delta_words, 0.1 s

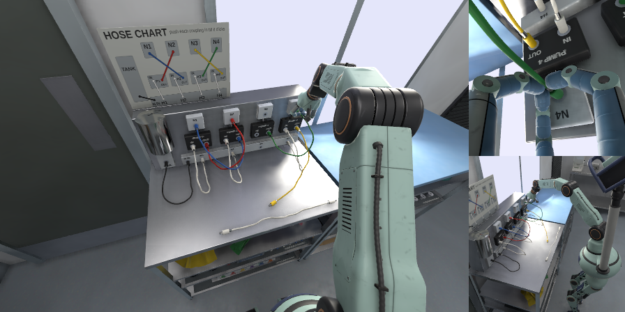R 308 447 740, -2 86 51, -74 -36 57, 6, tips 0 -11 132, 14 -1 132, -7 -2 131. Base. Head -15 45. Camera 696, 0 70 71, 100 0 0

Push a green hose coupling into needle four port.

R right 1 down 4 away 7 tipaway 0 close 6t500504499i490503497m505503499 B500500500 E499500
